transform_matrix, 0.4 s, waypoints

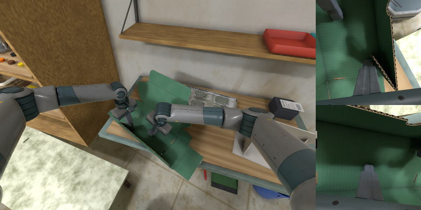R 580 18 848, 23 17 -96, 61 74 28, 0. L 620 157 863, -3 -10 -99, -77 64 -4, 0. Base. Head 0 46. Camera 135 0 1538, 69 0 -72, 0 -100 0
right matrix: -0.758 0.610 0.232 0.580 0.649 0.742 0.168 0.018 -0.070 0.277 -0.958 0.848; gripper: 0.000
left matrix: -0.641 -0.767 -0.035 0.620 -0.761 0.641 -0.100 0.157 0.099 -0.038 -0.994 0.863; gripper: 0.000
base: 0.000 0.000 0.000
head: -0.002 0.802

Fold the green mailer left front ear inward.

right matrix: -0.771 0.598 0.219 0.578 0.633 0.757 0.164 0.034 -0.068 0.265 -0.962 0.839
left matrix: -0.621 -0.783 -0.033 0.617 -0.777 0.621 -0.102 0.173 0.100 -0.038 -0.994 0.862
base: 0.000 0.000 -0.020
